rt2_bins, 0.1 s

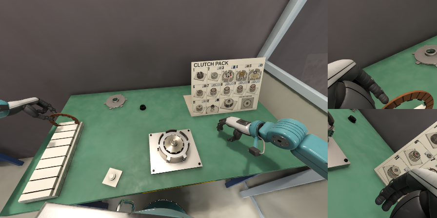R 445 -246 68, 10 6 -99, 85 52 12, 40, tips 15 19 124, 23 74 125, 7 74 125. L 430 561 125, 11 -37 -92, -97 -26 -1, 9, tips 15 -30 125, 16 -64 125, 6 -43 74. Base. Camera 136 8 545, 67 7 -74, 10 -100 0

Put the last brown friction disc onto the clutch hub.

0 128 128 128 128 128 128 148 128 128 128 128 128 128 128 128 128 128 128 128 128 128 128 236 128 126 128 128 130 128 128 128 128 128 128 128
